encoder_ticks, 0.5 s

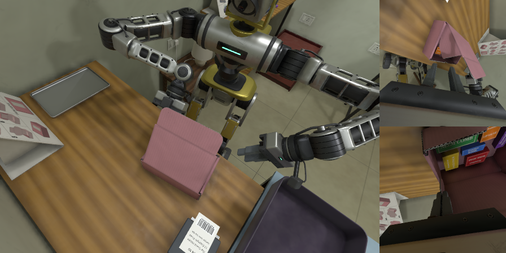R joints 92 35 -99 131 -139 89 100, 445 -92 938, 72 0 -70, 2 100 2, 2. L joints 120 70 -116 110 -50 60 45, 421 203 1001, 12 -63 -76, 22 -73 64, 30. Torso joints 357. Base. Camera 753 133 1500, -54 -20 -82, -48 87 11
3099,2451,927,3538,470,3066,3186,2,3414,2845,728,3301,1477,2736,2556,30,357,0,0,2048

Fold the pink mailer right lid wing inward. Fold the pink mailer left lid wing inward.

3098,2449,926,3536,470,3066,3187,0,3219,2781,785,3057,1853,2876,2380,30,356,0,0,2048
